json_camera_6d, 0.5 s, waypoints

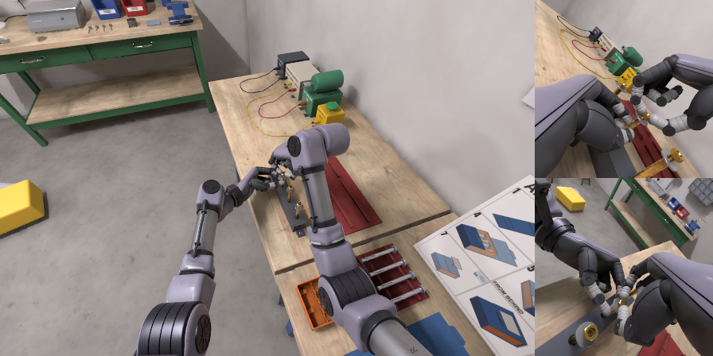R 50 -12 721, -1 62 78, -71 -55 43, 1, tips 15 34 108, 22 57 110, 5 44 67, -11 40 59, -27 38 54. L 41 8 742, 99 8 14, 2 78 -62, 5, tips 15 -38 124, 21 -57 125, 5 -58 125, -12 -43 56, -28 -41 51. Base. Head -16 52. Camera 1457, 0 -62 -78
{"right": {"position": [0.050, -0.012, 0.721], "rotation": [-0.704, 0.553, -0.445, -0.710, -0.555, 0.433], "gripper": 0.001, "thumb": [0.015, 0.034, 0.108], "index": [0.022, 0.057, 0.110], "middle": [0.005, 0.044, 0.067], "ring": [-0.011, 0.040, 0.059], "little": [-0.027, 0.038, 0.054]}, "left": {"position": [0.041, 0.008, 0.742], "rotation": [0.159, -0.617, -0.771, 0.022, 0.783, -0.622], "gripper": 0.005, "thumb": [0.015, -0.038, 0.124], "index": [0.021, -0.057, 0.125], "middle": [0.005, -0.058, 0.125], "ring": [-0.012, -0.043, 0.056], "little": [-0.028, -0.041, 0.051]}, "base": [0.000, 0.000, 0.000], "head": [-0.273, 0.902]}

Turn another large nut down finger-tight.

{"right": {"position": [0.052, -0.006, 0.719], "rotation": [-0.971, -0.189, 0.147, 0.240, -0.758, 0.607], "gripper": 0.000, "thumb": [0.017, 0.042, 0.105], "index": [0.021, 0.048, 0.105], "middle": [0.005, 0.044, 0.063], "ring": [-0.012, 0.042, 0.056], "little": [-0.027, 0.040, 0.051]}, "left": {"position": [0.041, 0.008, 0.742], "rotation": [0.158, -0.617, -0.771, 0.023, 0.783, -0.622], "gripper": 0.000, "thumb": [0.017, -0.051, 0.119], "index": [0.020, -0.046, 0.121], "middle": [0.005, -0.052, 0.123], "ring": [-0.012, -0.043, 0.056], "little": [-0.028, -0.041, 0.051]}, "base": [0.000, 0.000, 0.000], "head": [-0.274, 0.902]}
